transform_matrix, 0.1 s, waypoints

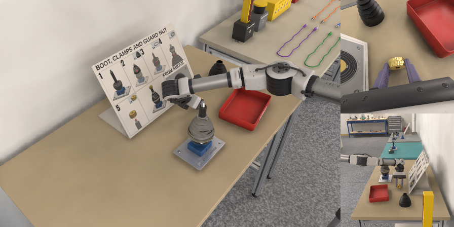R 811 -304 866, -38 -60 -71, -85 53 0, 36. Base. Camera 723 601 1674, 16 -70 -69, -98 -21 -2
matrix: -0.375 -0.848 -0.376 0.811 -0.602 0.531 -0.597 -0.304 0.705 0.003 -0.709 0.866; gripper: 0.036
base: 0.000 0.000 0.000

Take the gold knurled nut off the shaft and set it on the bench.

matrix: -0.375 -0.847 -0.376 0.811 -0.602 0.531 -0.597 -0.304 0.705 0.002 -0.709 0.868; gripper: 0.001
base: 0.000 0.000 -0.001
